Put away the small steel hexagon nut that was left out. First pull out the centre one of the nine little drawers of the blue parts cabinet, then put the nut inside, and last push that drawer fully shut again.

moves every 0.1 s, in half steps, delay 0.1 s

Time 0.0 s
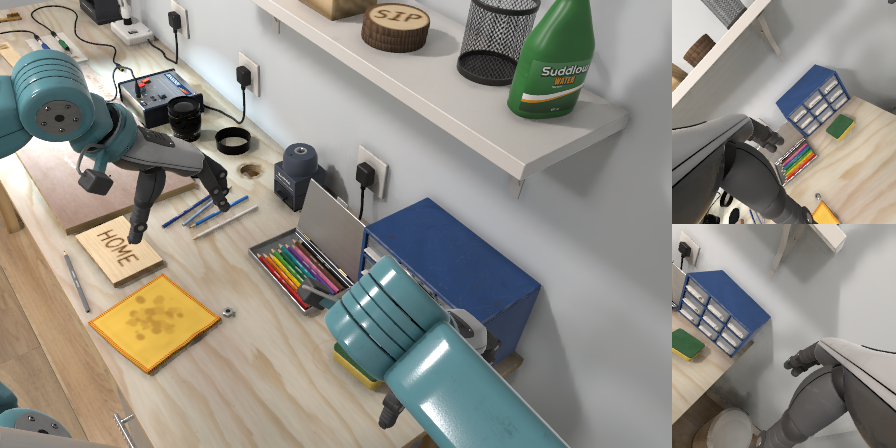C541 R536632345500600500579500562096t515488623i521606624m504606625e558599271 L462627399500600500421500438096t515512623i521394624m504394625e381601354

hold
R499494498 L499494498e498504507
R498480497e494482495 L498482497e494506522
R496462498502500499500e488464491 L496464498502500499500e492498529
R496450498e484454489 L496450498e495484529
R499444498e483452491 L499444498e501474527
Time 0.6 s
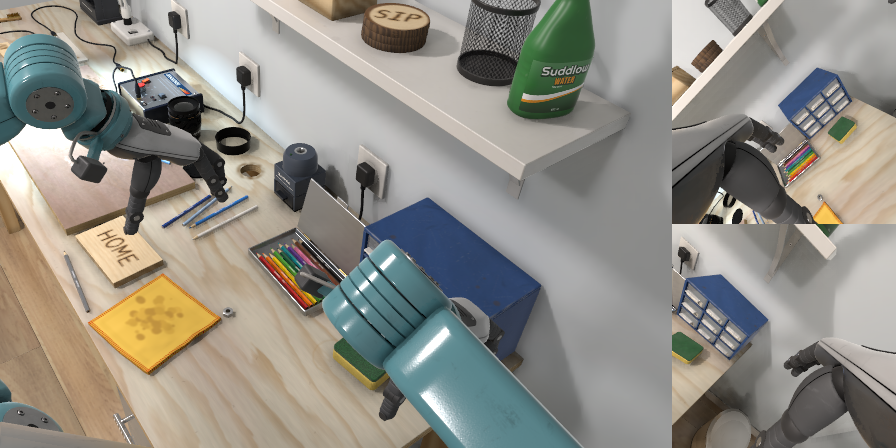C541 R536626345501600501579499562096t515488623i521606624m504606625e557595270 L461621399500600501421501438096t515512623i521394624m504394625e380602357

R500448500e484454492 L501448502e503470520
R501458502e487460493 L501458502e501468514
R501462502e490462493 L500462500e500468513
R501460502e490460493 L500460500e500466513
R501460502e490458493 L503460500e503466513
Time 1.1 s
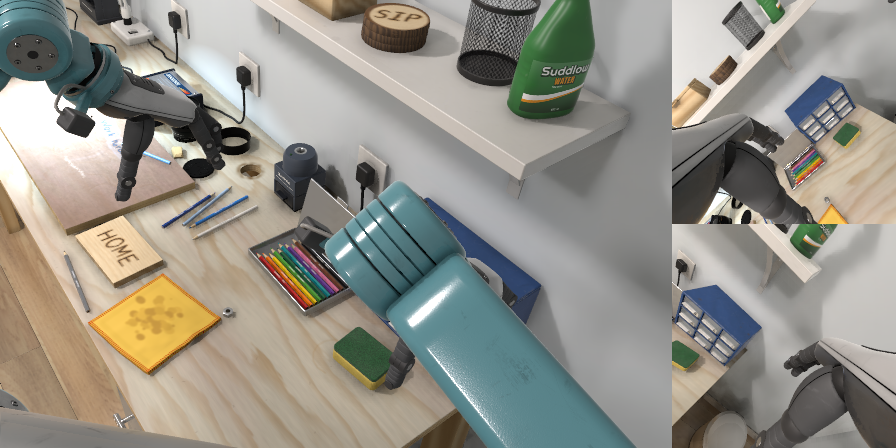C541 R536613345501600500579499562096t515488623i521606624m504606625e553583268 L461609399500600501421500438096t515512623i521394624m504394625e380594362

R501468502e491462494 L504468502e504470515
R504484502498500501500e496474495 L504482502498500501500e502484516
L502494503e504498512
Le502504506
hold
